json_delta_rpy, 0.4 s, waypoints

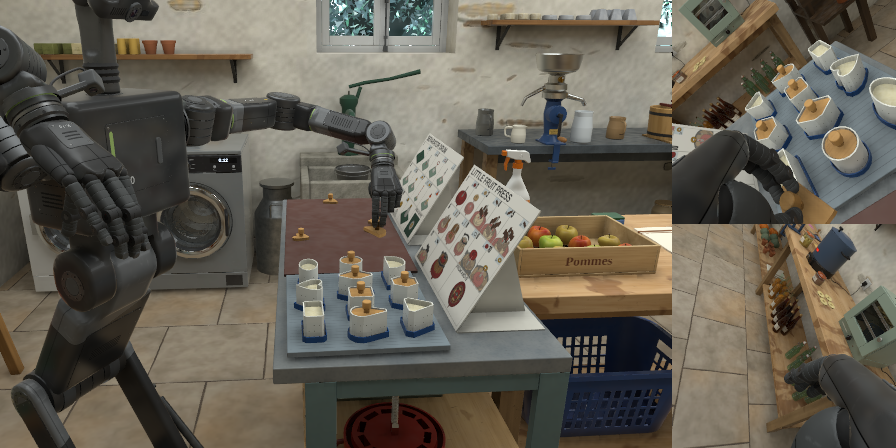R 370 -360 363, 0 0 -100, 100 0 0, 96, tips 15 -12 123, 21 106 124, 4 106 125, -13 107 122, -28 104 102. L 392 450 148, 0 -3 -100, -50 86 -3, 10, tips 16 -35 124, 24 -60 125, 6 -59 125, -10 -43 56, -22 -42 51. Base. Camera 902 -796 587, -43 85 -32, 89 45 0

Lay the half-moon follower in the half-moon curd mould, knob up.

{"right": {"position": {"x": 0.4, "y": -0.1, "z": -0.2}}, "left": {"position": {"x": 53.8, "y": -43.2, "z": -7.0}, "rotation": {"roll": -0.6, "pitch": 0.4, "yaw": -16.4}, "grip": 0.00, "thumb": {"thumb_x": 0.9, "thumb_y": -8.5, "thumb_z": -2.6}, "index": {"index_x": -0.8, "index_y": 4.9, "index_z": -1.6}, "middle": {"middle_x": 0.4, "middle_y": 3.6, "middle_z": -1.7}, "ring": {"ring_x": -0.1, "ring_y": -0.2, "ring_z": -0.1}, "little": {"little_x": 0.4, "little_y": 0.0, "little_z": -0.1}}, "base": {"forward": 0.0, "left": -0.1, "turn_left": 0.0}}
